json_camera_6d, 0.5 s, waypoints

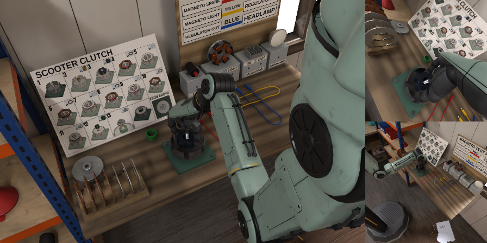R 13 49 1035, 14 73 67, -79 -33 52, 34, tips 19 19 148, 20 92 150, 8 54 76, -14 52 68. Camera 856, -6 -69 -72
{"arm": {"position": [0.013, 0.049, 1.035], "rotation": [-0.596, 0.602, -0.532, -0.792, -0.329, 0.515], "gripper": 0.034, "thumb": [0.019, 0.019, 0.148], "index": [0.020, 0.092, 0.150], "middle": [0.008, 0.054, 0.076], "ring": [-0.014, 0.052, 0.068]}}

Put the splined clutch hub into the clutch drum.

{"arm": {"position": [0.014, 0.051, 1.036], "rotation": [-0.594, 0.603, -0.532, -0.799, -0.370, 0.474], "gripper": 0.020, "thumb": [0.022, 0.047, 0.142], "index": [0.024, 0.064, 0.144], "middle": [0.008, 0.054, 0.076], "ring": [-0.014, 0.052, 0.068]}}
